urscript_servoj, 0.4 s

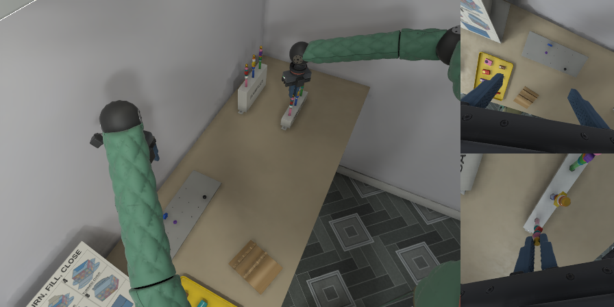R joints 65 87 -85 83 91 -69 -131, 607 -859 173, 0 0 -100, -80 -60 0, 11. L joints 71 0 -51 70 56 -116 55, 888 -150 421, 0 0 -100, 0 -100 0, 110. Torso joints 834. Base. Camera 501 207 1123, 22 -56 -80, -94 -33 -2
servoj([1.1412, 1.5216, -1.4876, 1.4543, 1.5851, -1.2108, -2.2843]) # right
rq_move(229) # right
servoj([1.2463, 0.0025, -0.8957, 1.2242, 0.9712, -2.0284, 0.9602]) # left
rq_move(0) # left
set_torso([0.834])
set_base([0.000, 0.000, 0.0000])

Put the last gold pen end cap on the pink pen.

servoj([1.1439, 1.5197, -1.4936, 1.4539, 1.5824, -1.2107, -1.4589]) # right
rq_move(237) # right
servoj([1.2460, 0.0018, -0.8965, 1.2226, 0.9706, -2.0273, 0.9596]) # left
set_base([0.000, 0.000, -0.0002])
